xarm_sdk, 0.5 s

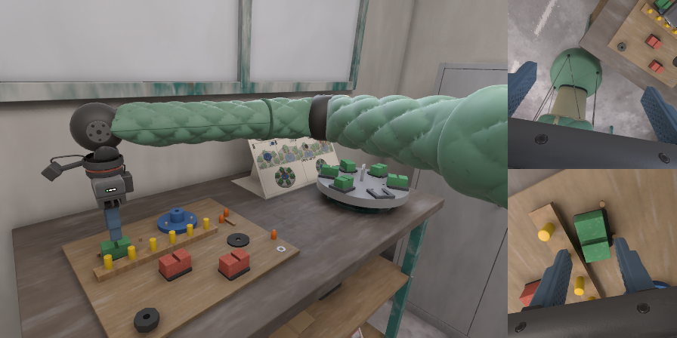R 753 -263 80, 0 0 -100, 87 -49 0, 46. L 639 -23 531, 0 0 -100, 0 -100 0, 110. Camera 272 71 401, 42 -84 -33, -89 -46 4
right.set_servo_cartesian([753.5, -262.7, 79.7, -179.9, 0.2, 60.8])
right.set_gripper_position(353)
left.set_servo_cartesian([638.6, -23.1, 531.3, -179.9, 0.1, 0.0])
left.set_gripper_position(850)

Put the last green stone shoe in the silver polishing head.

right.set_servo_cartesian([754.0, -262.7, 72.0, -180.1, -0.1, 60.7])
left.set_servo_cartesian([637.9, -22.9, 531.6, -179.9, 0.1, 0.0])
